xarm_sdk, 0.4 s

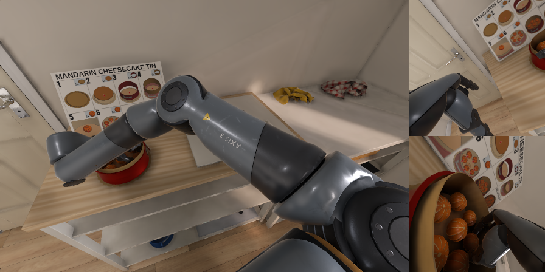R 595 -2 48, -22 -48 -85, 82 -56 11, 19, tips 16 21 124, 26 70 125, 6 44 64, -13 41 57. L 562 381 154, 0 0 -100, -100 0 0, 66, tips 17 11 123, 28 -100 125, 6 -44 75, -13 -40 67. Base. Head -28 43. Camera 123 -39 516, 65 -34 -68, -47 -88 0
right.set_servo_cartesian([595.1, -2.2, 47.5, 172.4, 31.2, 51.5])
right.set_gripper_position(170)
right.move_thumb(15.8, 21.5, 123.6)
right.move_index(25.7, 70.4, 124.7)
right.move_middle(5.6, 43.9, 64.2)
right.move_ring(-13.4, 41.5, 57.4)
left.set_servo_cartesian([561.9, 380.9, 153.8, -179.8, 0.1, -90.0])
left.set_gripper_position(586)
left.move_thumb(17.3, 10.9, 122.6)
left.move_index(28.4, -99.8, 125.5)
left.move_middle(5.6, -43.9, 75.2)
left.move_ring(-13.1, -40.4, 66.7)
base.move(0.0, 0.0, 0.0)
head.move(-28.0, 42.9)

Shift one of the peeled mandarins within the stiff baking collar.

right.set_servo_cartesian([595.6, -2.4, 46.3, 172.5, 31.3, 51.5])
right.set_gripper_position(185)
right.move_thumb(15.9, 20.4, 123.5)
right.move_index(25.7, 71.4, 124.7)
right.move_middle(5.6, 43.8, 64.5)
right.move_ring(-13.5, 41.3, 57.6)
left.set_servo_cartesian([562.4, 380.6, 153.5, -179.9, 0.1, -90.0])
left.set_gripper_position(591)
left.move_thumb(17.6, 10.5, 122.7)
left.move_index(29.2, -103.5, 124.1)
left.move_middle(5.6, -43.5, 75.4)
left.move_ring(-12.9, -40.4, 66.6)
head.move(-27.9, 43.0)
